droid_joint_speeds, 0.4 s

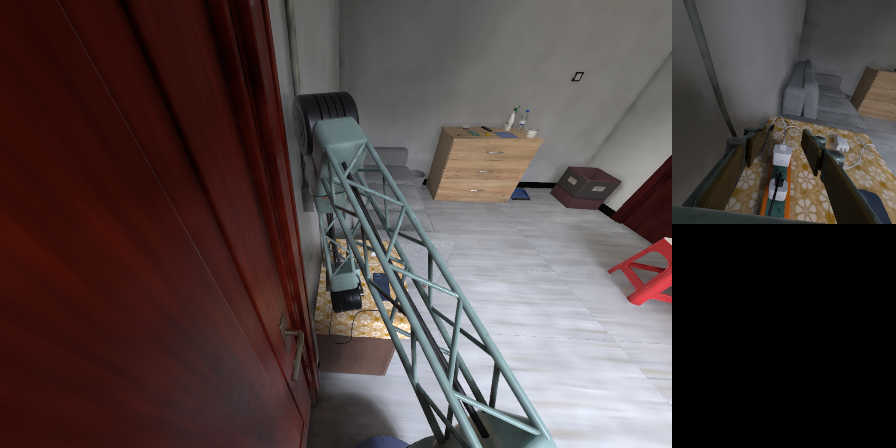R joints -23 61 141 18 -85 8, 751 197 902, 90 5 -44, 5 -100 -1, 69. Torso joints 204. Base. Camera 66 210 1644, 77 0 -63, 0 -100 0

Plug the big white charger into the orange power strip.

[0.00, -0.12, 0.06, 0.00, 0.06, -0.02, 0.60, 0.000, 0.000, 0.000, 0.000]
